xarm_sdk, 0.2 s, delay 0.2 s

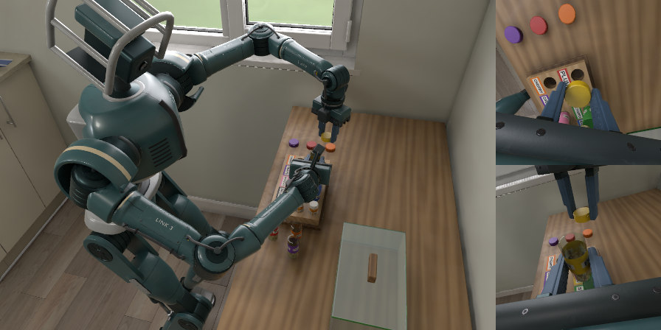R 490 182 941, 2 94 -34, 100 -2 0, 29. L 513 292 953, -3 1 -100, 86 -51 -3, 36. Base. Camera 578 -738 1752, -23 71 -67, 96 27 -5
right.set_servo_cartesian([490.4, 181.7, 941.1, -179.8, -70.1, 88.5])
right.set_gripper_position(226)
left.set_servo_cartesian([512.7, 291.5, 952.9, -178.3, 0.0, 59.6])
left.set_gripper_position(275)
base.move(0.0, 0.0, 0.0)

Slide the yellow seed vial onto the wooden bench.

right.set_servo_cartesian([460.4, 87.5, 941.2, -178.7, -70.2, 86.3])
right.set_gripper_position(2)
left.set_servo_cartesian([518.7, 350.8, 874.8, -178.8, 0.0, 60.0])
left.set_gripper_position(199)
